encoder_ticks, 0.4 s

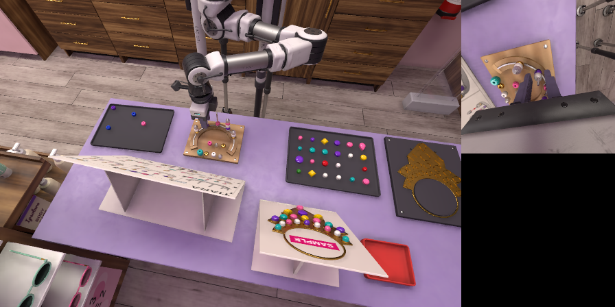R joints -79 96 78 129 78 95 28, 592 86 57, 0 0 -100, -98 -18 0, 26. Torso joints 595. Base. Camera 1027 354 714, -46 -19 -87, -35 93 -1
1148,3138,2937,3518,2934,3133,2369,26,595,0,0,2048

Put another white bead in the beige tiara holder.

1148,3137,2939,3519,2936,3132,2369,9,595,0,0,2048
